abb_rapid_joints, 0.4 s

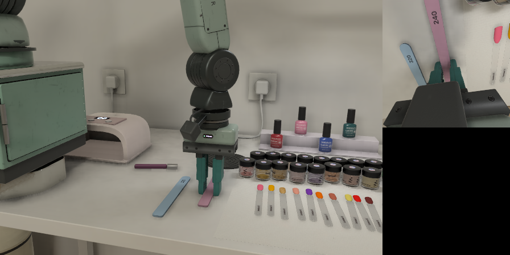R joints -5 57 8 115 -37 11 -45, 403 49 12, 0 0 -100, 100 1 0, 18. Camera 535 -553 282, -26 93 -24, 96 27 0
MoveAbsJ [-4.6,57.0,7.8,114.7,-37.4,10.9,-44.7], vmax, fine, tool0;
g_MoveTo 17.8;

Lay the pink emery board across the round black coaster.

MoveAbsJ [-5.3,52.7,10.3,116.1,-35.3,14.3,-43.4], vmax, fine, tool0;
g_MoveTo 0.5;
